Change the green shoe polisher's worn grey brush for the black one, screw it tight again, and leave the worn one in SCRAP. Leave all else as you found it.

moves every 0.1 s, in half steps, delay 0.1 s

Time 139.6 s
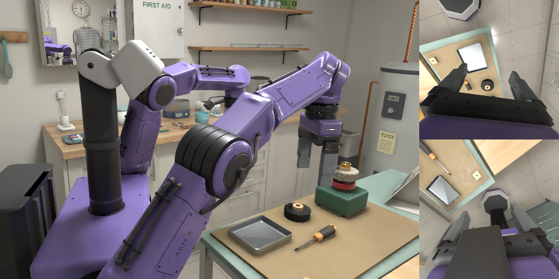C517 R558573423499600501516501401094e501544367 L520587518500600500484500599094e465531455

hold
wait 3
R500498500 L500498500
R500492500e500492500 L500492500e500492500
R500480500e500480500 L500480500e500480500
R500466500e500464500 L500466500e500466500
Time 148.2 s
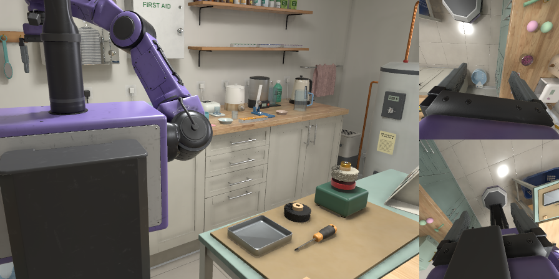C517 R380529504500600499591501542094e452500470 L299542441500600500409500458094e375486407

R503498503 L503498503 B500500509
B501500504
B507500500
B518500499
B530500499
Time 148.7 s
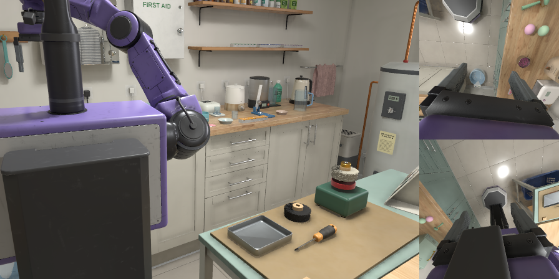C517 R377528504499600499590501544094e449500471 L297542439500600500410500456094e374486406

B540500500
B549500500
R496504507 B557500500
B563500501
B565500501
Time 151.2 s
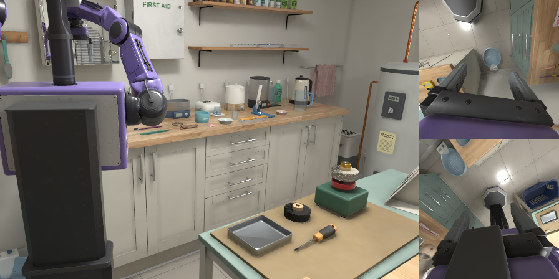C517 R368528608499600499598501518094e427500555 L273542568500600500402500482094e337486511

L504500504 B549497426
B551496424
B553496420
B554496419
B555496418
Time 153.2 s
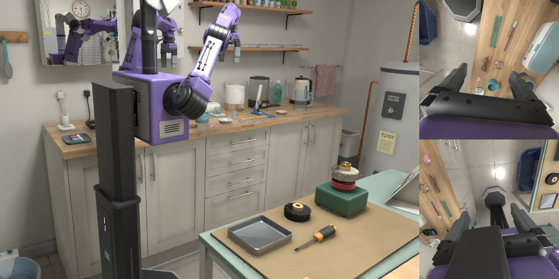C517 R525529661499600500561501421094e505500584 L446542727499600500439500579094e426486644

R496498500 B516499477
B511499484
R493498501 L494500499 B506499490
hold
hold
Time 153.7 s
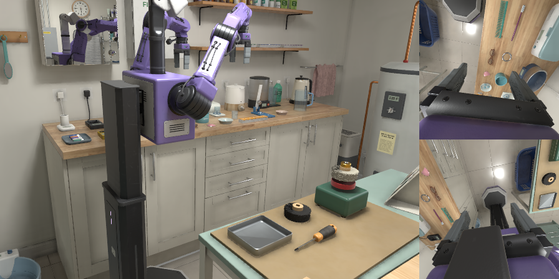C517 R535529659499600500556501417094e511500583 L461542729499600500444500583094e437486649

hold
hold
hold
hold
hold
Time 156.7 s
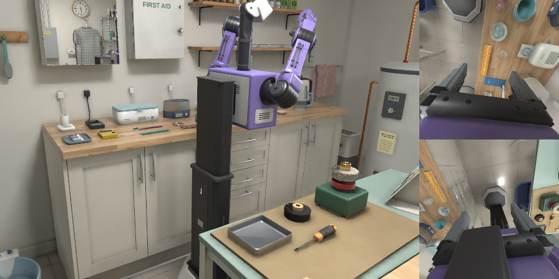C517 R628529720499600500555501417094e603500643 L554543791499600499445500583094e529486709

B502501497
B500501493
B501501487
B503501479
R506502501 B504501471
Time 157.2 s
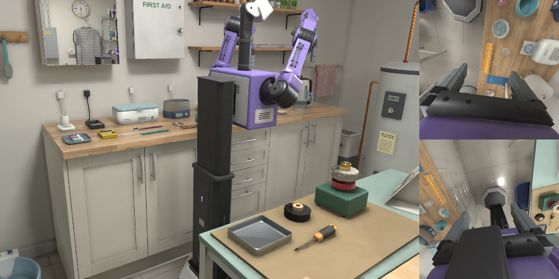C517 R630528717499600501552501415094e604500642 L558542790500600500448500585094e532486711

L506500500 B504501463
R503500497 B505501457
L501498496 B506501451
B507500445
B508500440
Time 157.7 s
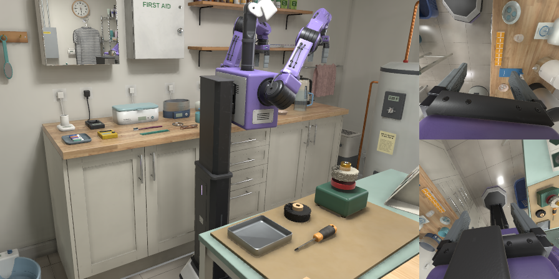C517 R643528702499600501539501408094e605500633 L583542785500600500461500592094e543486711

B508500435
R502500498 B509500430
R501500496 L501498496 B510500425
B510500421
R500500496 B510500418
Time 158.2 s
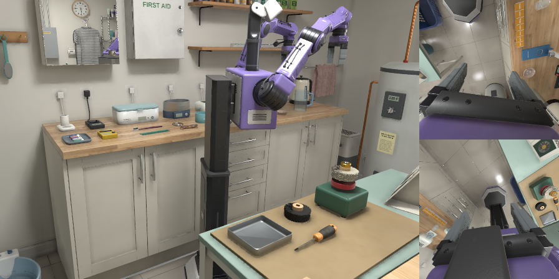C517 R657528674499600501515501401094e604500617 L621542769499600500485500599094e563486708

B510500416
B511500414
B511500412
L500500498 B511500411
B511500411
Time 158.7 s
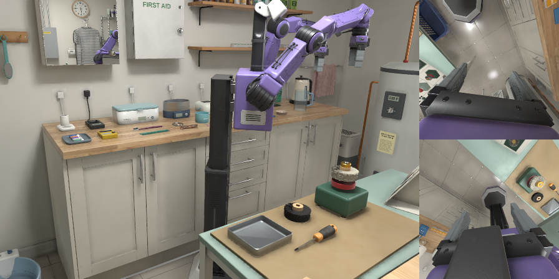C517 R664529636499600501484501401094e596500598 L659542738499600500516500599094e584486697

B512500411
B512500412
B511500413
B510500416
B510500420
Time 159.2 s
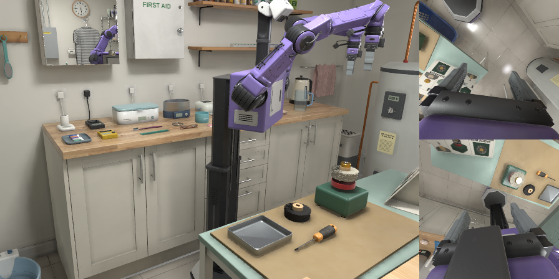C517 R660529597500600501454501411094e583500582 L686543696499600500546500589094e602486680

B510500424
B510500427
L500500503 B509500431
B508500437
B508500443
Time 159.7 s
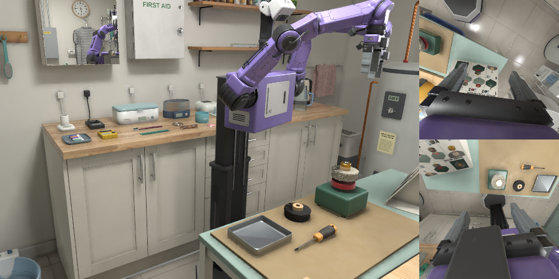C517 R647529567500600501432501426094e569500572 L698542655499600500567500574094e613486661

R498498503 B507500449
B506501455
B505501462
R501500503 B504501469
L501500503 B504501476
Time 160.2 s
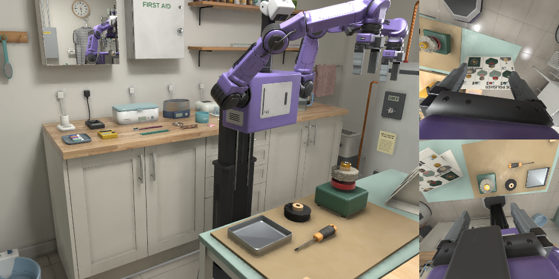C517 R634528550500600501421501439094e558500568 L699542629500600500579500562094e617486648

R501500503 B503501485
R503500504 L502500505 B502501491
hold
hold
hold
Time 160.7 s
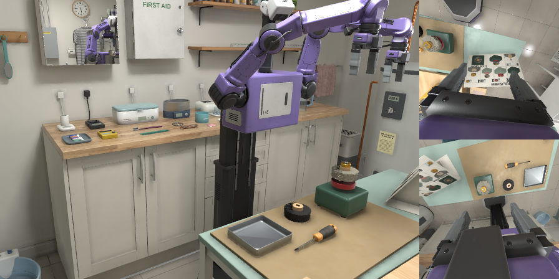C517 R631529546500600501418501442094e554500567 L699542622500600501581500558094e618486643

hold
hold
hold
R496510496500496500500 B500500500
R493520492500490500497
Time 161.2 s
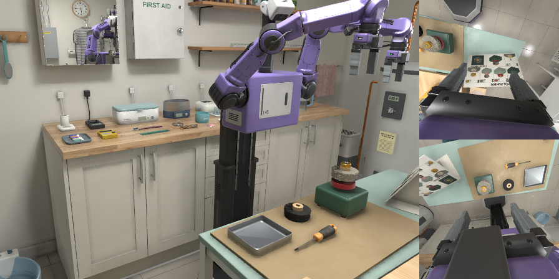C517 R631529546500600501419501442094e555500567 L699542623500600500581500558094e618486643

R487532482500482500500
R481544475500476500496
R476560468500468500500
R472570461500462500497
R470578458500458500500
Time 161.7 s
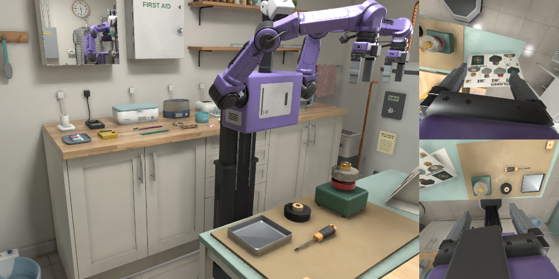C517 R629535543500600501426501433089e550499564 L699542623500600500581500558094e618486643

R468582457500456500500
R468584457500456500500e456512444
R470584458500456500495e460518442
R470584458500456500500e462524443
R470584458500456500497
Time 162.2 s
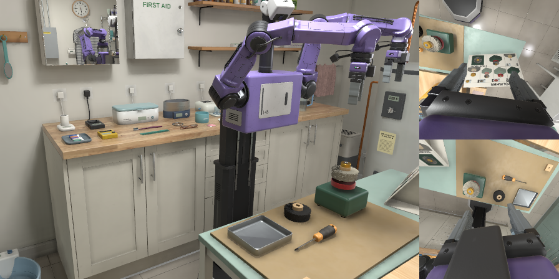C517 R623553533500600501451501413081e541500554 L699542623500600500581500558094e618486643

R470584458500456500500
R468584457500456500500
R468584457500456500500
R465582458500456500495
R465582458500456500500
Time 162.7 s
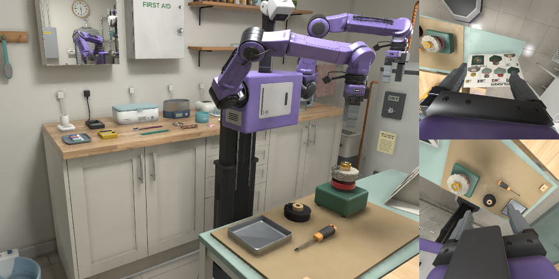C517 R617570525499600501480501402073e535506543 L699542623500600500581500558094e618486643

R465584458500456500497e467546450
R465586458500456500500
R463586457498456499500
R463584457498456499500
R466582456498456499495
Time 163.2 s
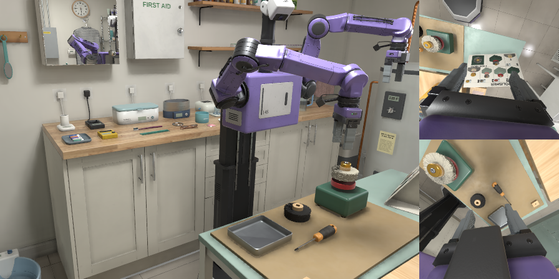C517 R610586516499600501510501401070e530514534 L699542622500600500581500558094e618486643

R468582457500456500500
R468584457500456500497e475558465
R469588460500456500500
R468592461500456500500
R471594465500460500500
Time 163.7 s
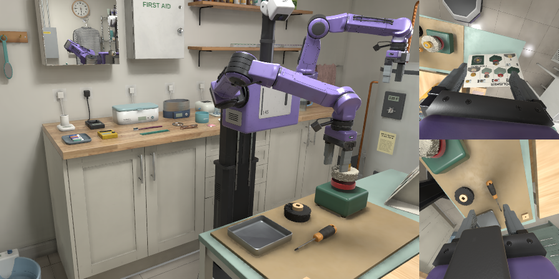C517 R605601509499600501537501407062e525525527 L699542623500600500581500558094e618486643

R471598468500464500500
R474602471500476500500
R474606476498486499497e491556482
R477610479498496499497e495558484
R477612484498498499497
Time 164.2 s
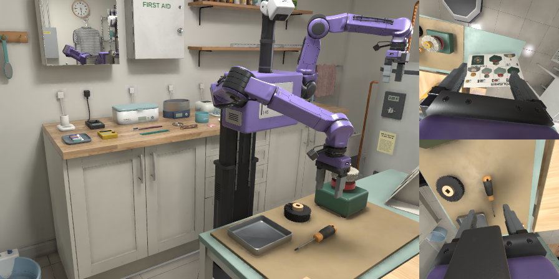C517 R599623502499600501556502417059e523535522 L699542623500600500581500558094e618486643

R479604487
R482592491500500500500
R487574494
R491556496
R496534498
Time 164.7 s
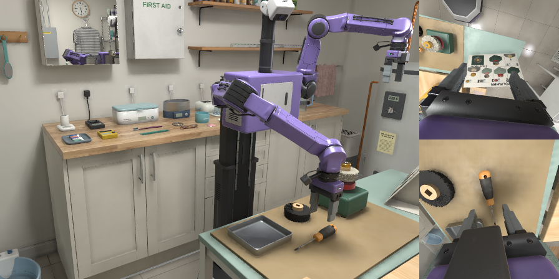C517 R596642500498600501557502418059e524545520 L699542622500600500581500558094e618486643

hold
hold
hold
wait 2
R498504499
R498508499
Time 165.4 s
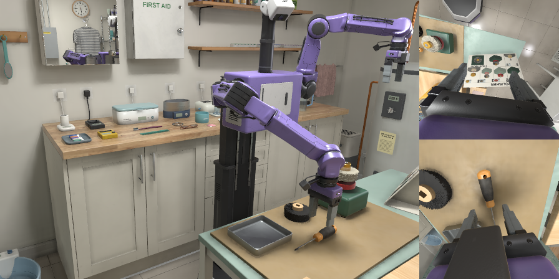C517 R596645500499600501557501418059e525547520 L699542623500600500581500558094e618486643

R498512499
R500514500
R500516500
R500516500
R500514500
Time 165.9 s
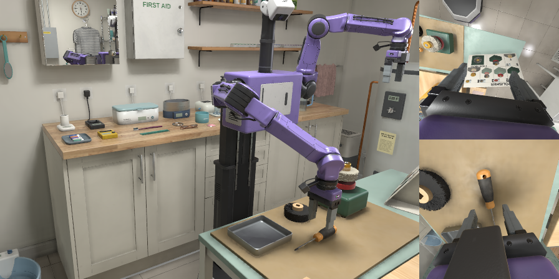C517 R595648500499600501556501417059e525548520 L699542623500600500581500558094e618486643

R498514499e498512499
R499514497e494514499
R499514497e498514499
R501514498
R502514501
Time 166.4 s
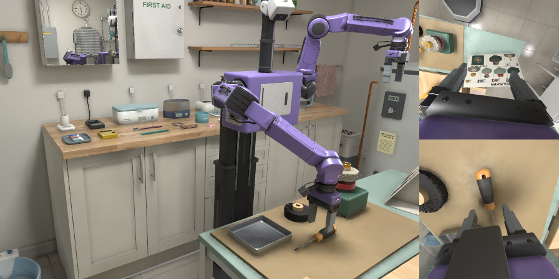C517 R595650499499600501556501417059e526551520 L699542623500600500581500558094e618486643

R502516501
R500516500
R500516500499500497500
R500516500
R500516500
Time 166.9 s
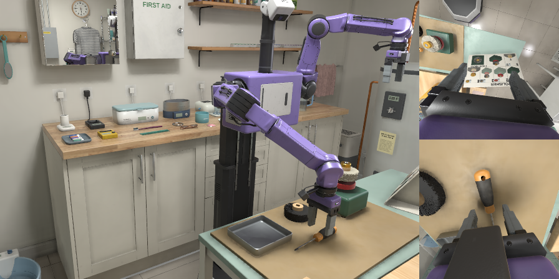C517 R595654499499600501557501418059e527553520 L699542623500600500581500558094e618486643

R501514498
R501514498
R498516499
R498516499
R498516499
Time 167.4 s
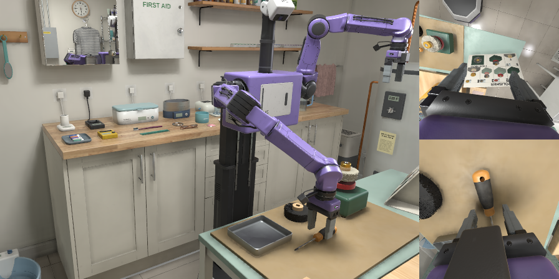C517 R595657499500600500557500418059e527554520 L699542623500600500581500558094e618486643

R499516497
R501516498
R501516498
R500514500
R499512502
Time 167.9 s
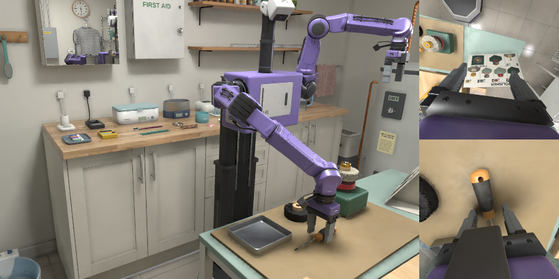C517 R595660499500600500557500418059e528556520 L699542623500600500581500558094e618486643

R499508502
hold
R500502500
hold
hold
R500500500500500500460
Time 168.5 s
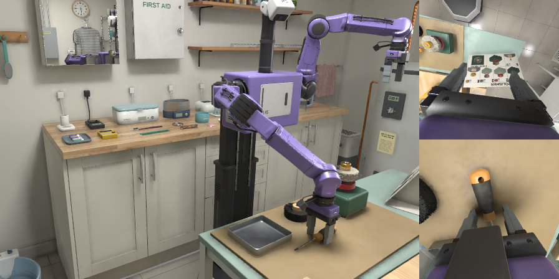C517 R595661499500600500557500418059e529557520 L699542623500600500581500558094e618486643

R500500500500500500460
R500500500500500500460
R500500500500500500473
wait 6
R500488500 L491504491499500502500
R500476500 L481506479497500505497
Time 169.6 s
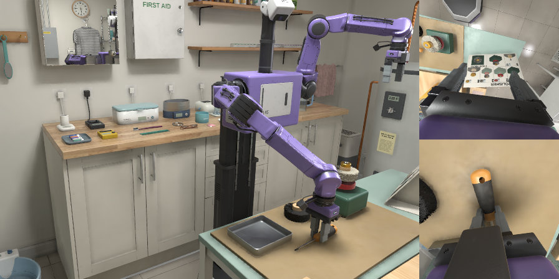C517 R595661499500600500557501418027e529557520 L699542622500600500581500558094e618486643

R501460503 L466512465494500508500e488500489
R501446507e483470498 L455516452492500512497e483502485
R501428507e480462499 L442522437490500515500e479504483
R503416508e478454500 L431528423487500518497e481504484
R504406511501500503500e481450502 L424532415486500520500e481506484
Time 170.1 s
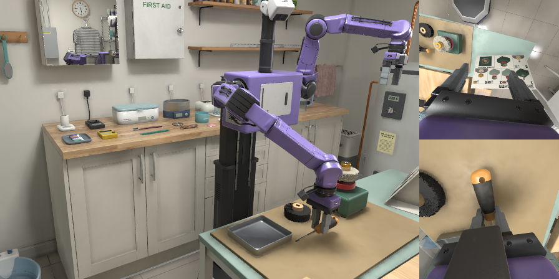C517 R596652500500600500556500417027e526552520 L692545614493600496581508558085e616486641

R508404515502500501500 L422534416485500521497e481506484
R514408525505502494500 L418534414484502523500e481506484
R520412532512500486500 L416534413484502523497e483506485
R525420544515500479500 L416534413484502523500e486504488
R528424550520500474500 L417534411485500521497e491504491
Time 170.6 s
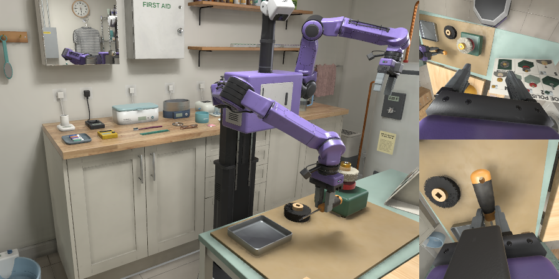C517 R598636503502600502556500417027e521543520 L678551599480597487579523556079e612487638

R531426554521500472500 L420534410485500521500
R533426555520500470500 L420534410484500523496e512498504
R533428555520500470500 L419532412484500523500e519496507
R535428556521500468500 L418530414484500523497e528494516
R535428556522500469500 L418528414485500521500e527496509
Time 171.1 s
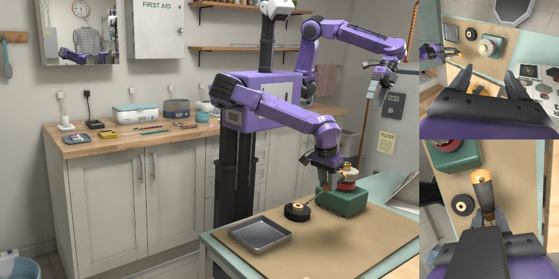C517 R604620514523596516556501417027e512540520 L661559579465591477574542552069e612488637

R533426555522500469500 L416528413485500521497e523500498
R533426555522500471500 L417528411482500522500
R533426555522500471500 L418530409482500522497e535506488
R534426557520500470500 L420530410482500522500
R534426557520500470500 L422530414485500521500
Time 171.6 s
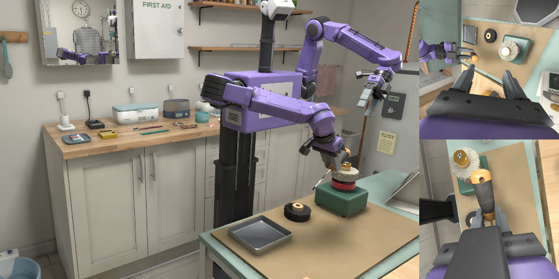C517 R611605525542586530556501417027e505540521 L644565562452582468567557547063e617488636

R530432551519500471500 L430528422486500520500
R523440543517498475500 L436524432487500518497
R519454534514500480500 L449518445488500514500
R514466525510500485500 L461512458
R510478516 L475506474495500506500
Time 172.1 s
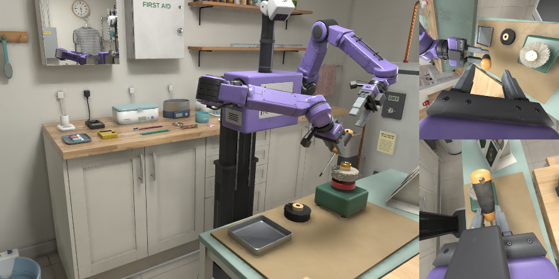C517 R616593534555574539557501418027e501542521 L632570548443573462560569541060e622491632

hold
R502494505
hold
L500500500
hold
Le493500496
L496504498
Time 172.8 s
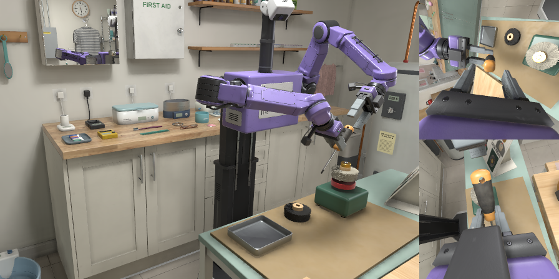C517 R617591536558571540556501417027e500542521 L629570545441571461558571540060e623491630

L493506496500500500497
L487512494
L483518489e504504496
L478526487501500498500e513506496
L474532485501500498497e519506494
